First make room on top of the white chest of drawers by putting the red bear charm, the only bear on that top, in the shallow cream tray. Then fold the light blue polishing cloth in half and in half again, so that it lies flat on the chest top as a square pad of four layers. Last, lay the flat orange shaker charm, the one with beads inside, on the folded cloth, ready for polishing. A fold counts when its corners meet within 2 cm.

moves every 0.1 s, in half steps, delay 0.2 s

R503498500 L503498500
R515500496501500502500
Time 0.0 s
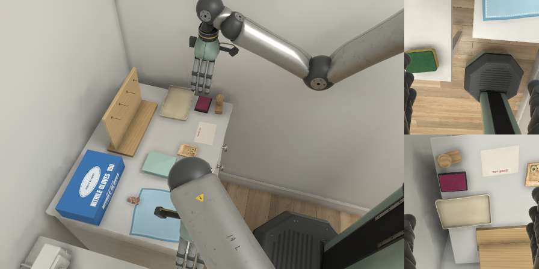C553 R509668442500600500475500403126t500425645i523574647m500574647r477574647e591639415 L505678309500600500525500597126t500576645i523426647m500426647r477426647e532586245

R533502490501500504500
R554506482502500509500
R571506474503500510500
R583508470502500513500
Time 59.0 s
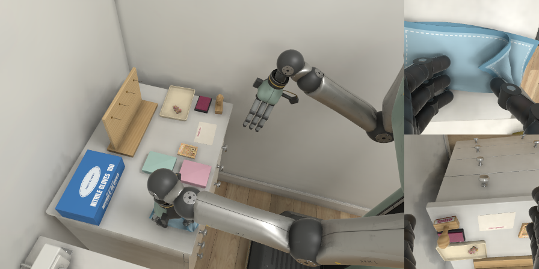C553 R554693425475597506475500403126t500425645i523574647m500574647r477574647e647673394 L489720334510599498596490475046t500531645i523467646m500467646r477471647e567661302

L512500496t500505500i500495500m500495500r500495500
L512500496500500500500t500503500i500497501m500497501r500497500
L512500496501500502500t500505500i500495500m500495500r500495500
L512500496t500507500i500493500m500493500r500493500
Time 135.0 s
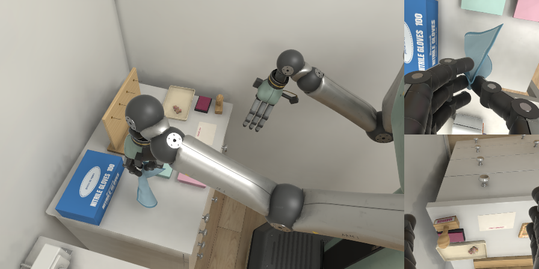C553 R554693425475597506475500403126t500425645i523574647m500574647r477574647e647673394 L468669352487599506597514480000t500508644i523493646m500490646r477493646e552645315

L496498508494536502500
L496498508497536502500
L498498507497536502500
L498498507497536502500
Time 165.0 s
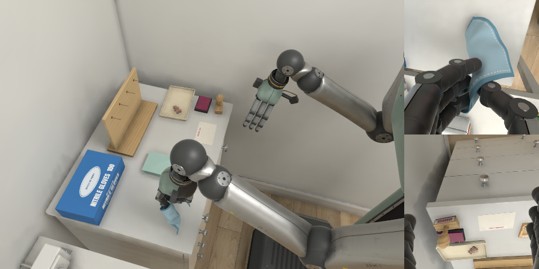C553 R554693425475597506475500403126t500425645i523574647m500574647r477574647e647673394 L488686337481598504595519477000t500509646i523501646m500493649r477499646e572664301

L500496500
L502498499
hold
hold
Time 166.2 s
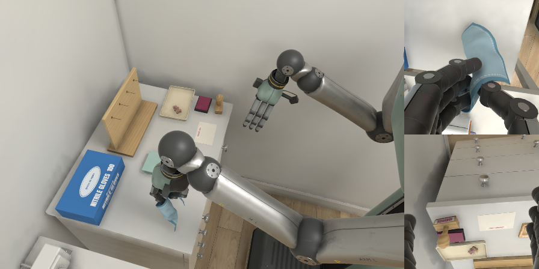C553 R554693425475597506475500403126t500425645i523574647m500574647r477574647e647673394 L485681338487599503596514476000t500509646i523501646m500493649r477499646e568661303

hold
hold
hold
hold
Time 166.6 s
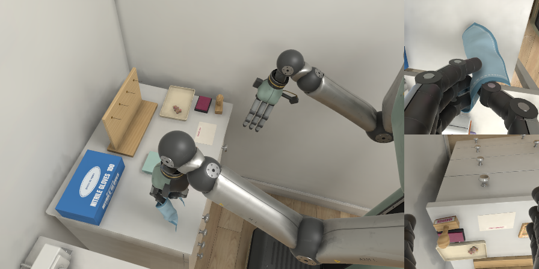C553 R554693425475597506475500403126t500425645i523574647m500574647r477574647e647673394 L485681338487599503596514476000t500509646i523501646m500493649r477499646e568661303

hold
hold
hold
hold
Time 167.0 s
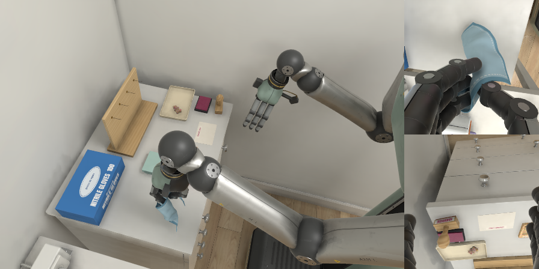C553 R554693425475597506475500403126t500425645i523574647m500574647r477574647e647673394 L485681338487599503596514476000t500509646i523501646m500493649r477499646e568661303

hold
hold
hold
hold
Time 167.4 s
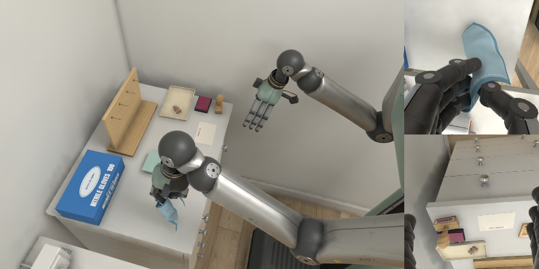C553 R554693425475597506475500403126t500425645i523574647m500574647r477574647e647673394 L485681338487599503596514476000t500509646i523501646m500493649r477499646e568661303

hold
hold
hold
hold
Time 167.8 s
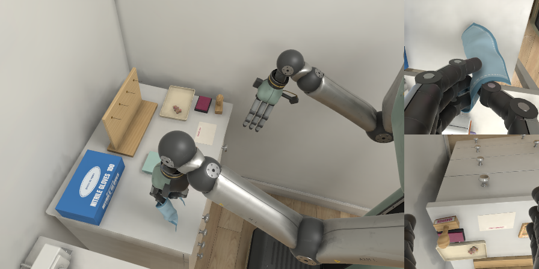C553 R554693425475597506475500403126t500425645i523574647m500574647r477574647e647673394 L485681338487599503596514476000t500509646i523501646m500493649r477499646e568661303

hold
L482496503
L460494510
L445492516500498503500
L436492518
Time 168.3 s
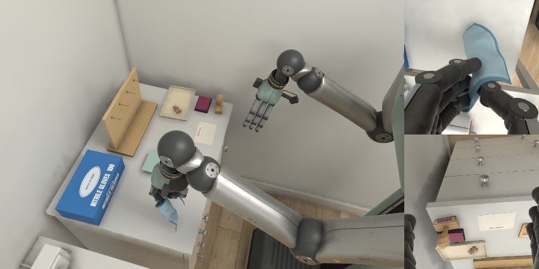C553 R554693425475597506475500403126t500425645i523574647m500574647r477574647e647673394 L483681338487599503596514476000t500509646i523501646m500493649r477499646e567660303

L432488519
L433488520502500503500
L436490521
L438492521501500504500
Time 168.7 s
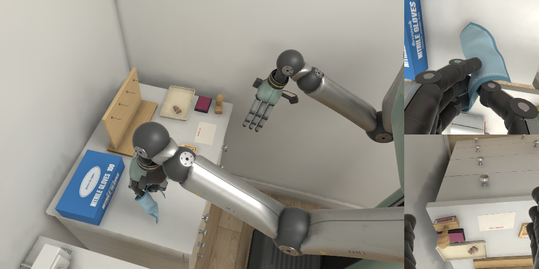C553 R554694425475597506475500403126t500425645i523574647m500574647r477574647e647673394 L469680343486599503596514477000t500509646i523501646m500493649r477499646e555652306

L449492516
L464496509
L487510502
L505524496
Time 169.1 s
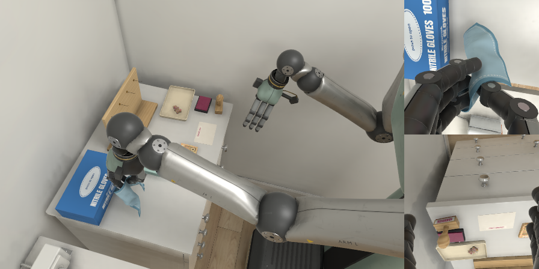C553 R554693425475597506475500403126t500425645i523574647m500574647r477574647e647673394 L455678347484599503596516477000t500509646i523501646m500493649r477499646e545641309

L515530494
L520528493500500503500
L525528494501500504500
L528530494
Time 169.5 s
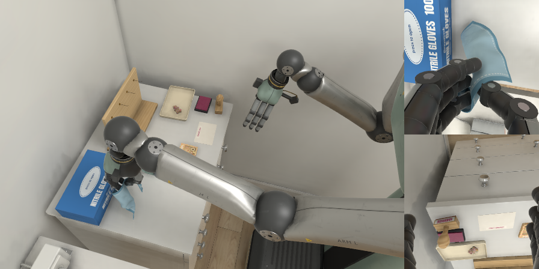C553 R554693425475597506475500403126t500425645i523574647m500574647r477574647e647673394 L454683347484599503596516477000t500509646i523501646m500493649r477499646e545641309

L531530494501500502500
L531528492501500502500
L533528490501500502500
L531528492500500503500
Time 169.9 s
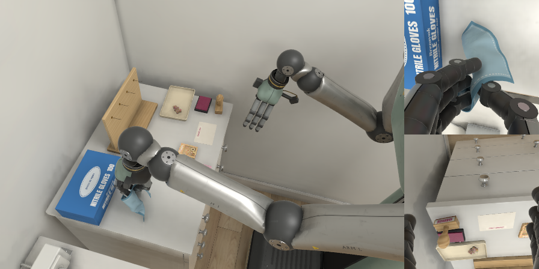C553 R554693425475597506475500403126t500425645i523574647m500574647r477574647e647673394 L460690346482598504596519477000t500509646i523501646m500493649r477499646e552649306

L533528490500500503500
L533528490
L534528492501500502500
L534526492
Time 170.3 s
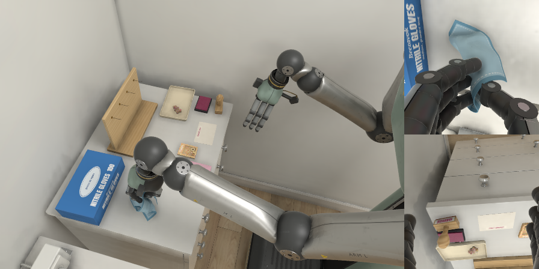C553 R554693425475597506475500403126t500425645i523574647m500574647r477574647e647673394 L467696344480598504595521477000t500509646i523501646m500493649r477499646e559655303

L534526492501500502500
L534526492500500503500
L533526490500500503500
L533528490501500502500
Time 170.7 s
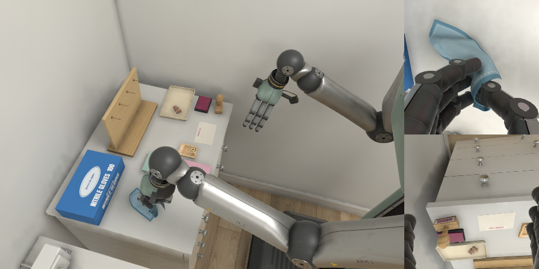C553 R554693425475597506475500403126t500425645i523574647m500574647r477574647e647673394 L474702343479598505595522478000t500509646i523501646m500493649r477499646e566661300

L533528490501500502500
L533528490500500503500
L533528490501500504500
L533526490
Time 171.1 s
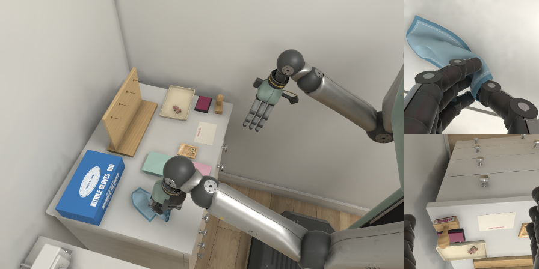C553 R554693425475597506475500403126t500425645i523574647m500574647r477574647e647673394 L481709341477597505595523478000t500509646i523501646m500493649r477499646e573665296

L533522490501500504500
L533518490502500509500
L533516490504500512500
L528512491504500512500
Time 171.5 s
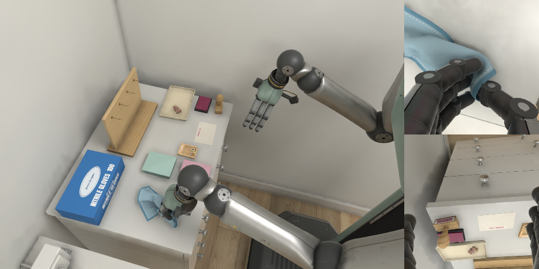C553 R554693425475597506475500403126t500425645i523574647m500574647r477574647e647673394 L487715339474596505594527478000t500509646i523501646m500493649r477499646e581669291

L518508494
hold
hold
hold
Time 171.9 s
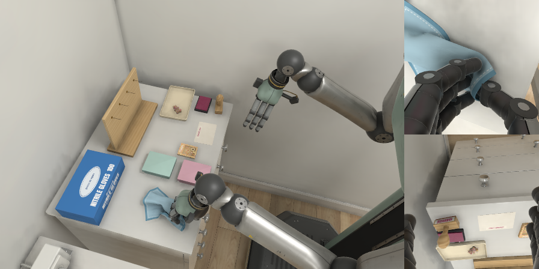C553 R554693425475597506475500403126t500425645i523574647m500574647r477574647e647673394 L493718337467594507592534478000t500509646i523501646m500493649r477499646e588671284

hold
L503496500
hold
hold
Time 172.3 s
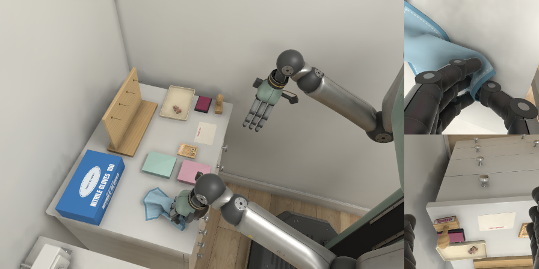C553 R554693425475597506475500403126t500425645i523574647m500574647r477574647e647673394 L493718337467594507592534478000t500509646i523501646m500493649r477499646e588671284

hold
L503500498499500496500t500491496i500502499m500510496r500502499
L506502498498500491500t500488494i500503498m500512495r500504498
L506504498497502490500i500503498
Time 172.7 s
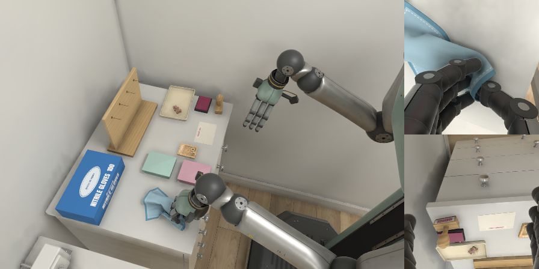C553 R554693425475597506475500403126t500425645i523574647m500574647r477574647e647673394 L493718338468594507592533478000t500509646i523502646m500493649r477499646e588671284

L507504500499502488500t500488494r500502499
L504502499498500491500t500492496i500498500m500508496r500498500
L504500499t500499498i500491502m500502498r500492502
Lt500503499i500486502m500497498r500488502
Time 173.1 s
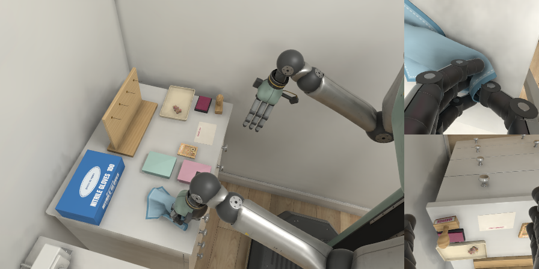C553 R554693425475597506475500403126t500425645i523574647m500574647r477574647e647673394 L494719337475597506594525477000t500508646i523504644m500493649r477502645e587671289

Lt500504500m500497498
Lt500504500i500492501m500497498
hold
Lt500501500m500499500
